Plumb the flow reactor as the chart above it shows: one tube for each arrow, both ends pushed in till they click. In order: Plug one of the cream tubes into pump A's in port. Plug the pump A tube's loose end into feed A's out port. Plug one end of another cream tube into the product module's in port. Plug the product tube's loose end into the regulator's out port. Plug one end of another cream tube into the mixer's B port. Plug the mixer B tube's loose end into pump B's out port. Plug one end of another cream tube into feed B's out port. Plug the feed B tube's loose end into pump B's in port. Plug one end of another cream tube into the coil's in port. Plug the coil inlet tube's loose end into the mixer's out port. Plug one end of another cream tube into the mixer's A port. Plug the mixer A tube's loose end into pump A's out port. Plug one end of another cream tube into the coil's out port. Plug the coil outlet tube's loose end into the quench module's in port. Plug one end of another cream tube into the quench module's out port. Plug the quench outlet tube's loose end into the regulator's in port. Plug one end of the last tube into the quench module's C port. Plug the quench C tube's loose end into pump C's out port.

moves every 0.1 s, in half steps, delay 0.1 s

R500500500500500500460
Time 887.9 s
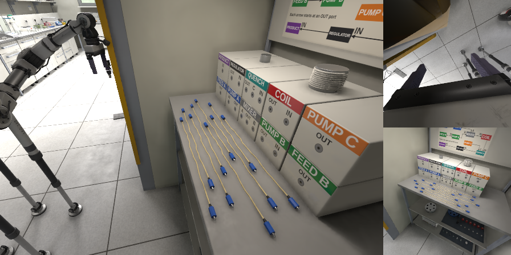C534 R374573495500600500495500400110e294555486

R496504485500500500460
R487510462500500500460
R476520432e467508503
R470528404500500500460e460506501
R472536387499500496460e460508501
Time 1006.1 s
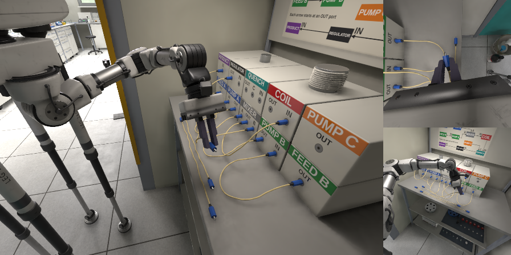C534 R513576341524585454411500454014e447546439

R532484544500444500500
R541486539502444499500
R546486535500442500500e492444486
R546486535500442500500e503460482
R546484535501444502500e515480480
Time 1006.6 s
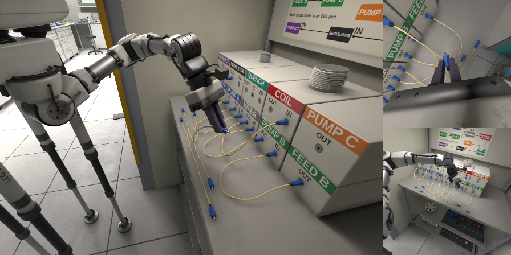C534 R523572353544585471446499416014e440534440

R546486535501444502500e527498479
R547486534502442499500e530494474
R546486532502442499500e534502473
R545486534500442500500e538504467
R547488537500446500500
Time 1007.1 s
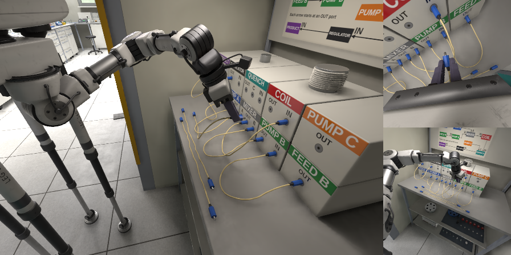C534 R536568363552586500501499400014e449532432

R558500551502460499500
R569510560502474499500
R568518553500488500500
R561518538500496500500e518514488
R547514521e516508488
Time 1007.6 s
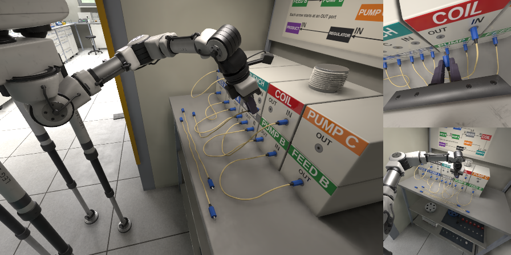C534 R551570375550586512523500403014e454534428

R532506511
R515502503
hold
hold
hold
R508500501
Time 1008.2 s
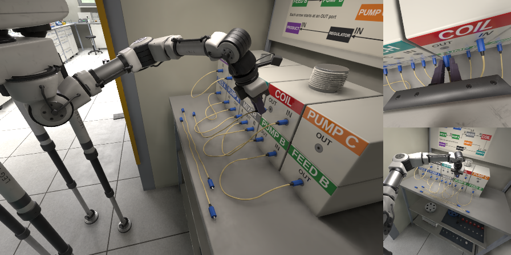C534 R557571377550586512523500403014e457535426

R520498502500502503500
R522498503
R520500502500500500500
R521500504
R524500504
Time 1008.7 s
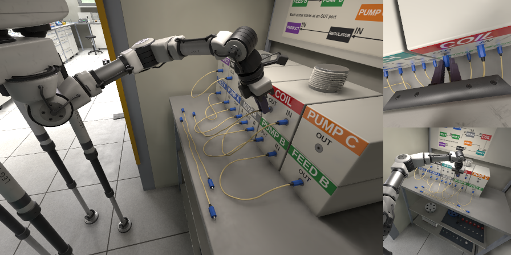C534 R560571378549587511522500403014e459536423

hold
R514500502
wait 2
R508500501
R503500500499500496514
R500500500499500496512
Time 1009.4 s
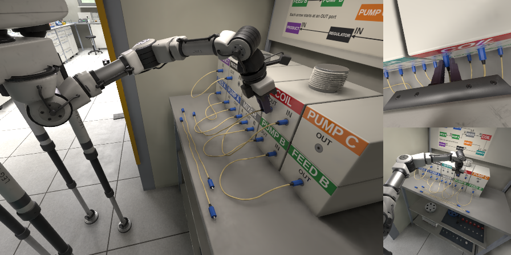C534 R561571378548587512523500403014e460537422

hold
hold
hold
hold
R487482500
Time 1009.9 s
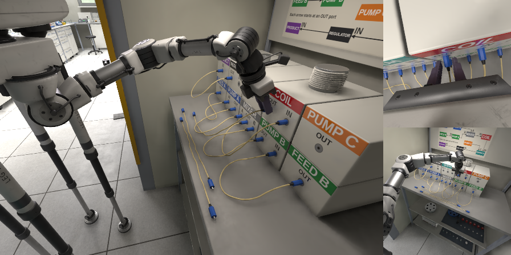C534 R562571378550586511523500403026e460537423

R469464499e480472511
R430456505500492500503
R395464512501480502500e452482543
R380480519501462502500e454490542
R381494523500448500500e458482531
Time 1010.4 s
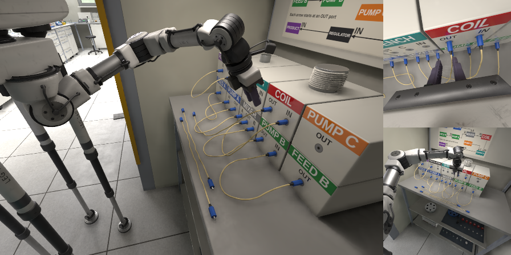C534 R548563379549586515529500404026e452532429

R384504531502440499503e457472524
R387512541501438502495e459476522
R403526562501440502500e457486526
R425538583501440502500e458498531
R449548599501438502505e460498527
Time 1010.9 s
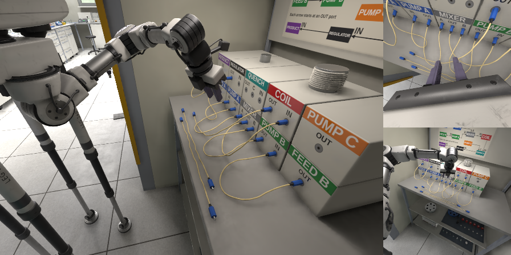C534 R516566391534585540576500435024e438527438

R467552606500438500500e465498520
R475554607500440500500e472508520
R478554607500440500500e479520522
R479554609501440502500e483526521
R478556607503444500500e485528520
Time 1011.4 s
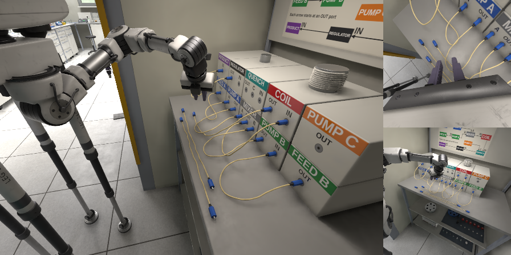C534 R508580419508585552599500486024e431530444

R478568601502462499500e477536526
R481582589502482499500e468540531
R485584561500494500500e476540524
R492576532e490538516
R499560511e499528508
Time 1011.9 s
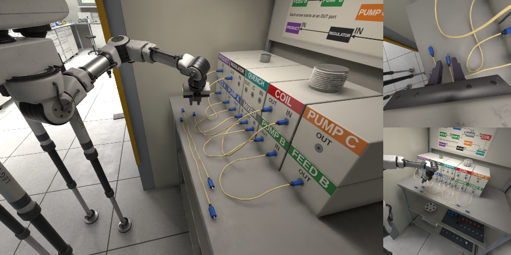C534 R503600442494585552599500510024e425540450

R500542503
R500520500
R500506500
hold
hold
R499510498500502500495
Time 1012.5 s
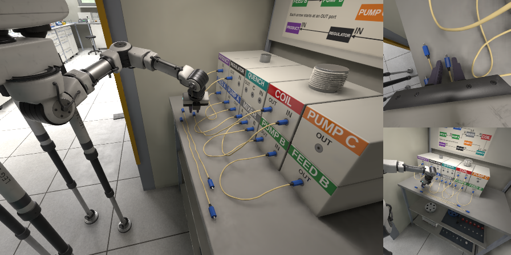C534 R502607443495585553600500510024e425543451

R499522498500504500500
R499524498
R497518500500500500505
hold
R500504500500500500490
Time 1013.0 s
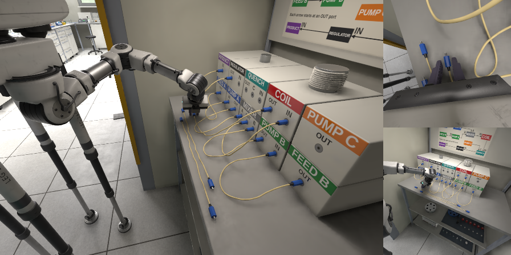C534 R502612442496585553600500508024e425545452

hold
R500500500500500500481
hold
hold
hold
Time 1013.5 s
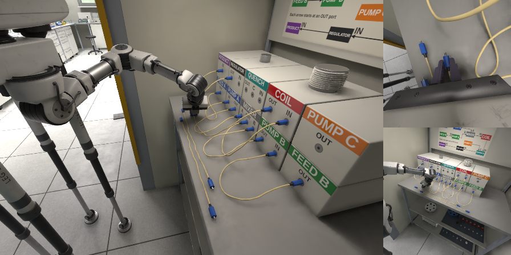C534 R502612442496585553600500508013e425546452

R500486497
R499472496500502500500
R496454485500512500500
R493442475500524500500e480462498
R493428465500538500500e466450499
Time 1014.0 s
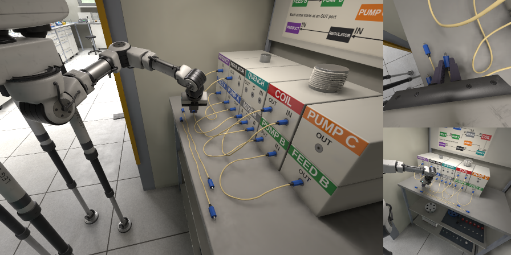C534 R501603439501585553600500499013e423540451

R492418455498550501500e457452501
R493416449498556501500e457462501
R498420446500556500500e462466500
R504426441500556500500e470474498
R510430436498556501500e482480497
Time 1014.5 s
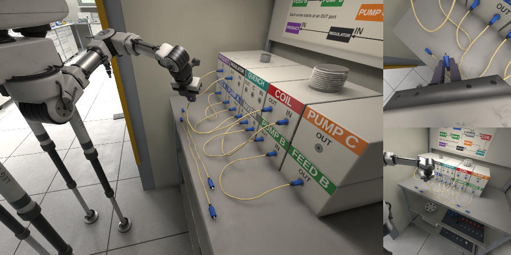C534 R500583427523585548590500456013e414531451

R516434431498556501500
R522440429500554500500
R532448428500556500500
R544456430500556500500e529504492
R561470436498556501500e541510490
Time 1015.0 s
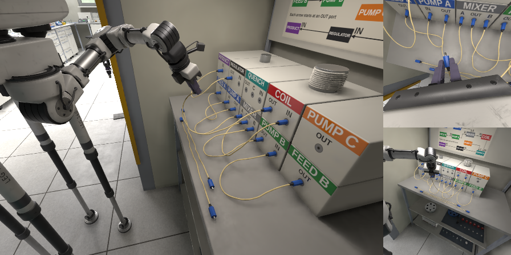C534 R508566406544585527552501414013e415529450

R578482443498554501500e555520489
R594500454499540498500e570524482
R607514461499524498500e583518470
R616524466500512500500e592516458
R620524474e590512449
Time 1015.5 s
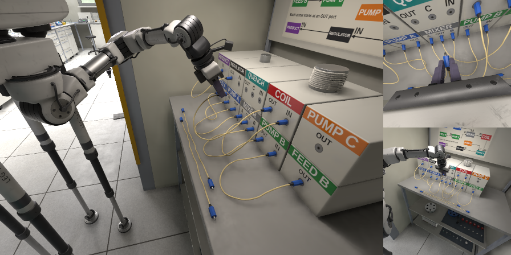C534 R534567394550586511522500402013e435534443

R602522488
R578514499
R552510505
R532508508
R515506506
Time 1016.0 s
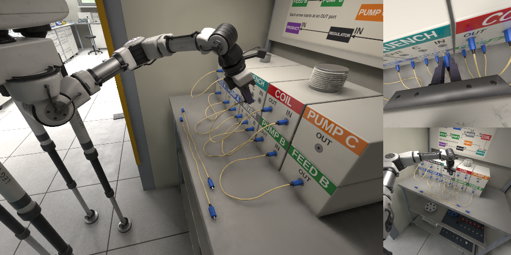C534 R553570393550586511522500402013e449537435

hold
hold
hold
R508498504
R513498507
R518500506
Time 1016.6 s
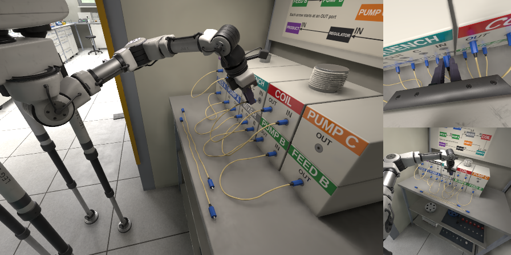C534 R554570394550586512522500403013e449537434

R518500506
R519500505
R522500505
hold
hold
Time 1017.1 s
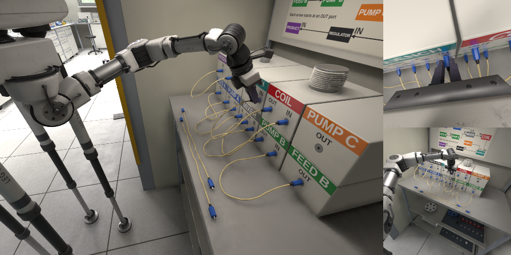C534 R557570395549587511522500403013e452538432

hold
hold
hold
hold
hold
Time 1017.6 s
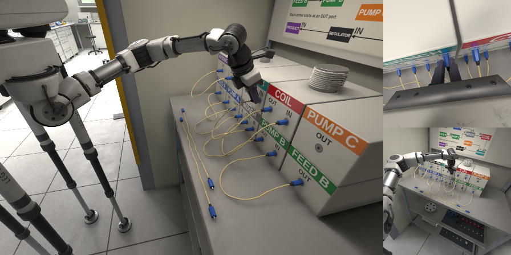C534 R558571395549587511522500403013e452538432

R507498502e497492500
R501498502500500497514
R501498502500500497513
hold
hold
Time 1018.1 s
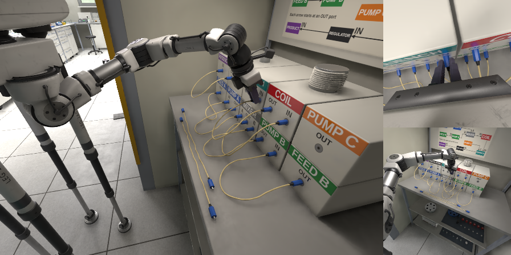C534 R558571395549586511522500402013e452537432

hold
hold
hold
hold
R488484494
R470466488500500500503
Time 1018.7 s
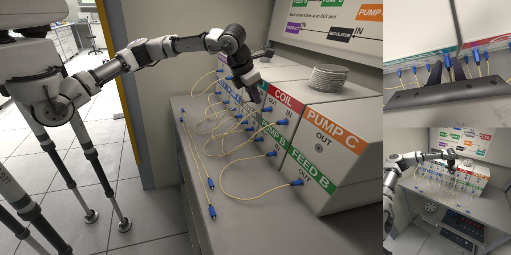C534 R557569395550586512522500403026e451537432

R436456471
R404460453e456464522
R388474443e461490528
R387490442500506500503e468512531
R401504446498526501495
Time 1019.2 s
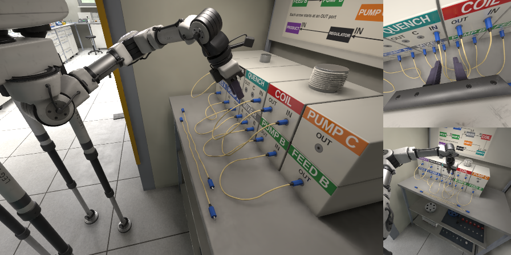C534 R536561384550586511522500402029e443532437

R416510452498548501500
R427518453498558501500
R433528451500560500505e472550532
R440538448500558500500e481552525
R451546445500558500500e494556515
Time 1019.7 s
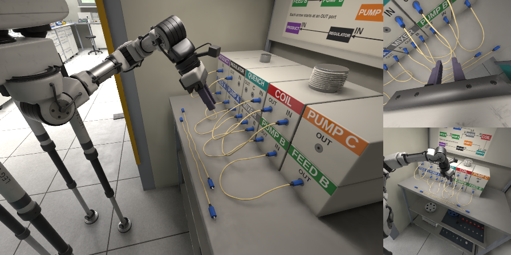C534 R514567369550585486472500404024e434545447

R467554442498560501500e508564507
R480560439498560501500e519564498
R493562437500558500500
R501562438499558498500
R507562438499558498500
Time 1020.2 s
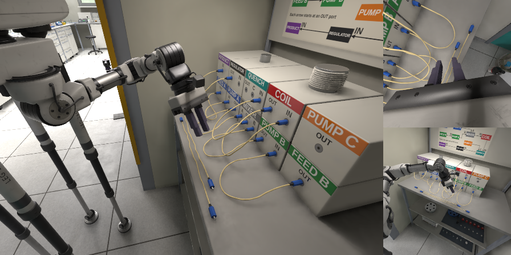C534 R509581355538585464430500428024e437558447

R511562440500558500500
R514564443500558500500e544544465
R516566446499556498500
R516564459499540498500
R514560473500522500500
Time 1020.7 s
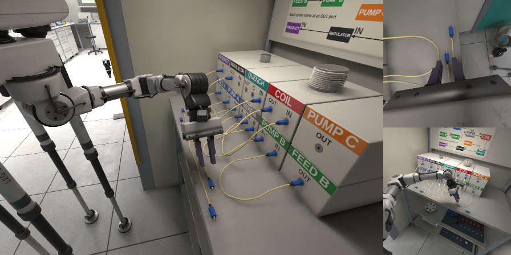C534 R513600339513585449403500475024e451575437

R513548487
R509534495
R506518501
hold
hold
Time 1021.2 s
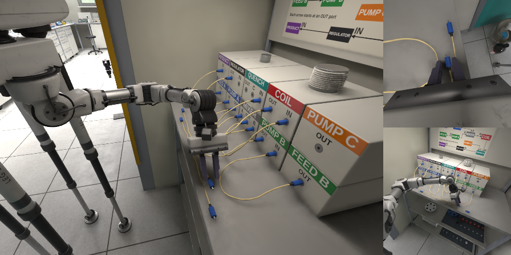C534 R515607337512585448402500478024e452579435

R500500500
R500502500500500500495
R500510497
R501518494e498502501
R499520496500500500505
R499516498
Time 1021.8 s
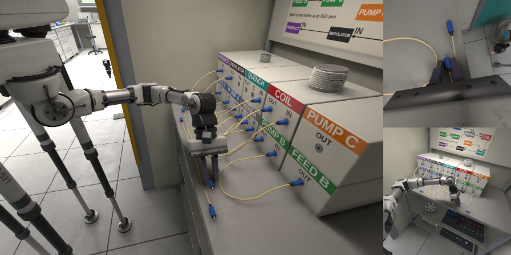C534 R515611336512585448402500478019e452580435

hold
R500504500500500500481
hold
hold
hold
